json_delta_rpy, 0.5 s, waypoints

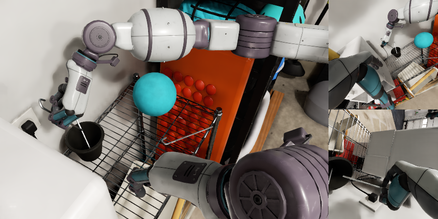R 888 317 268, 66 45 -60, -66 72 -19, 0, tips 24 46 133, 28 65 136, 9 56 79. L 448 402 388, 0 0 -100, -100 0 0, 119, tips 21 14 152, 30 -130 154, 6 -130 154. Camera 376 579 857, 33 -56 -76, -86 -51 0

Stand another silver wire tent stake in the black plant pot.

{"right": {"position": {"x": 12.2, "y": -4.0, "z": -85.8}, "rotation": {"roll": 2.7, "pitch": -2.9, "yaw": -1.0}, "thumb": {"thumb_x": 0.8, "thumb_y": 7.5, "thumb_z": -3.6}, "index": {"index_x": 1.3, "index_y": -7.8, "index_z": -5.1}, "middle": {"middle_x": 0.0, "middle_y": 0.0, "middle_z": 0.1}}, "left": {"position": {"x": -0.1, "y": 0.0, "z": 0.3}, "rotation": {"roll": -0.1, "pitch": -0.1, "yaw": 0.0}}}
